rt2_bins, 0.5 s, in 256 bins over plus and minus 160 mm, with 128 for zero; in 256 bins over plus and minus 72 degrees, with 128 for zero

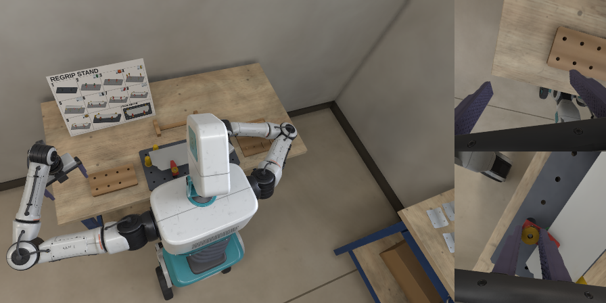R 313 -196 71, 0 0 -100, 94 34 0, 27. L 354 422 169, 1 0 -100, 35 -94 0, 128. Base. Camera -234 197 1328, 39 -32 -87, -40 -90 15

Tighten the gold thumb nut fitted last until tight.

0 128 128 128 128 128 126 165 128 128 128 128 128 128 0 128 128 128
